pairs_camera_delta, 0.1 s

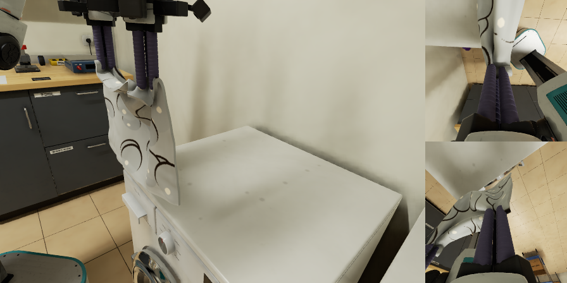R -110 -102 409, -6 89 45, 81 31 -50, 9. L -251 -184 558, -6 90 44, -57 33 -75, 9. Camera 406, 6 -90 -44

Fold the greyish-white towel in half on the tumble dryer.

R: position x=-2 y=+12 z=+10 grip=-4 | L: position x=-1 y=+12 z=+10 rotation rx=+0.0 ry=-0.1 rz=-0.1 grip=-4
